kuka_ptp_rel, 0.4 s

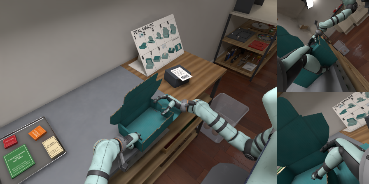R joints 10 13 1 109 68 -40 49, 530 -154 922, 39 91 -17, 92 -38 9, 61, tips 5 -9 102, 17 60 105, 7 68 107. L joints 51 46 -49 96 116 -56 -36, 472 50 867, 3 -33 -94, -6 94 -33, 11, tips 11 -27 105, 18 -51 105, 4 -51 105. Torso joints 234. Base. Camera 170 332 1575, 52 -51 -68, -70 -72 0

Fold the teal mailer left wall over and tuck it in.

R: PTP_REL {A1 0.29, A2 0.02, A3 -0.01, A4 -0.40, A5 0.01, A6 0.02, A7 -0.01}
R: GRIP(59.9)
L: PTP_REL {A1 -0.58, A2 -0.84, A3 -0.05, A4 -1.41, A5 0.13, A6 -0.06, A7 -1.47}
L: GRIP(0.0)
L: SET_thumb({thumb_x 0.9, thumb_y -3.6, thumb_z -2.1})
L: SET_index({index_x 0.3, index_y 0.9, index_z -1.0})
